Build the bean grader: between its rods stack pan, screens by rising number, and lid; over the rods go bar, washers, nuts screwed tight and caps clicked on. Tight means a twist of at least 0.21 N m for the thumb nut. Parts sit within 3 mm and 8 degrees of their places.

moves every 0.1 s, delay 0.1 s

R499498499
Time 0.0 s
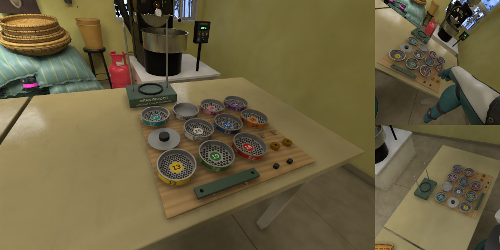C537 R579511285500600500473500596096t515488623i521606624m504606625r487607622l472604602e607506199 E484522

R499496498
R499491497e504496500
R499484497501500500500e507488499
R500477497e509480498
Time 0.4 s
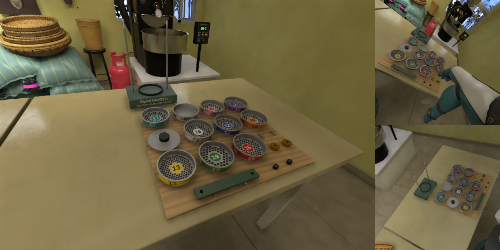C537 R579510286500600500473500596096t515488623i521606624m504606625r487607622l472604602e606507199 E484522

R499473497e506474498
R499469498e501467496
R498470499e502470497
R498474500e506474499
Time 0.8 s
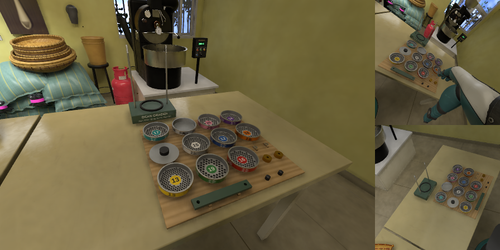C534 R577512292500600501472499596096t515488623i521606624m504606625r487607622l472604602e605508204 E484522

R499475500e507475499
R499475500e506475499
R498476500e505475499
R498478500e507477500
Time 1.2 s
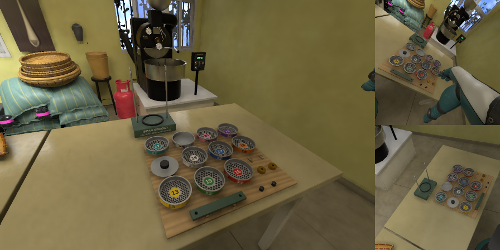C531 R575514298500600501472499596096t515488623i521606624m504606625r487607622l472604602e604508209 E484522

R498477501e505476500
R498476501e505476500
R498476501e504475500
R498477501e505476500
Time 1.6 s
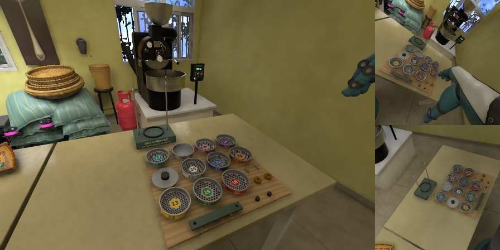C529 R574517304500600501472499596096t515488623i521606624m504606625r487607622l472604602e603507214 E484522

R498477502e505476501
R498477502e505476501
R498480502e507479502
R498485502e510484504
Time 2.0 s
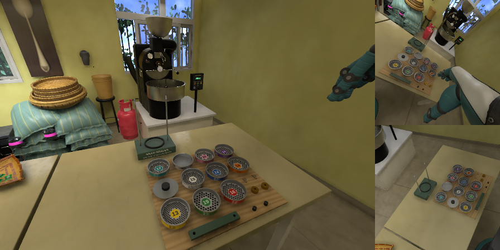C527 R572518309500600501472499596096t515488623i521606624m504606625r487607622l472604602e602507218 E484522

R498492502499500500500e509492505
hold
hold
hold
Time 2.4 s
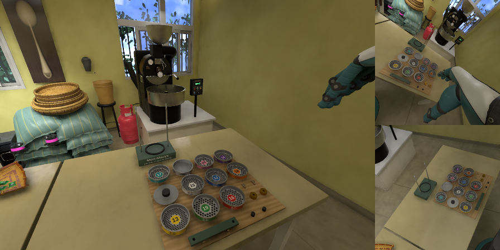C526 R571521312500600500472500596096t515488623i521606624m504606625r487607622l472604602e603507221 E484522

hold
hold
B500500501
B500497506
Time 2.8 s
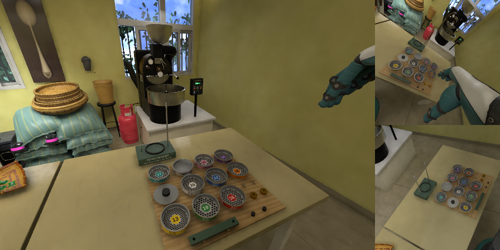C526 R571521311500600500472500596096t515488623i521606624m504606625r487607622l472604602e603507221 E484522

B500493515
B501489526
R500499502 B502485536
B502481545
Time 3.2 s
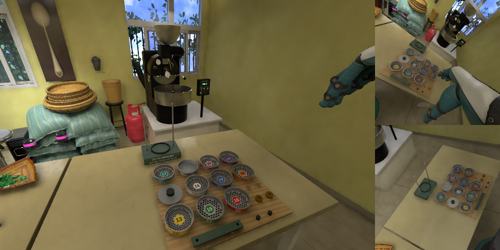C526 R572521312500600500472500596096t515488623i521606624m504606625r487607622l472604602e603507220 E484522

B502478553
B503475560
B504472566
B504471571
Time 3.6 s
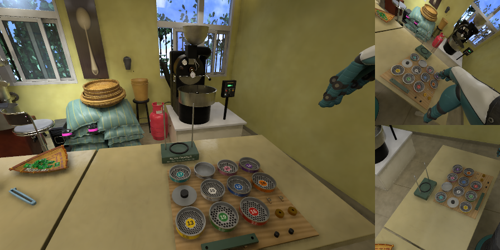C526 R572521312500600500472500596096t515488623i521606624m504606625r487607622l472604602e602507218 E484522

B504469575
B504468577
B505467579
B505468578
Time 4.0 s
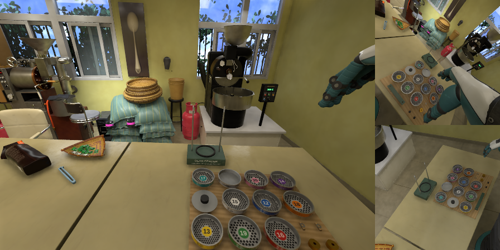C526 R571521312500600500472500596096t515488623i521606624m504606625r487607622l472604602e601507217 E484522

B504468577
B504469574
B504471569
B503474562
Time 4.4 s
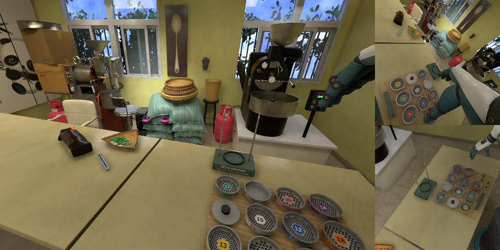C526 R571521311500600500472500596096t515488623i521606624m504606625r487607622l472604602e602506220 E484522

B503477555
B502481547
B502484539
B501488529
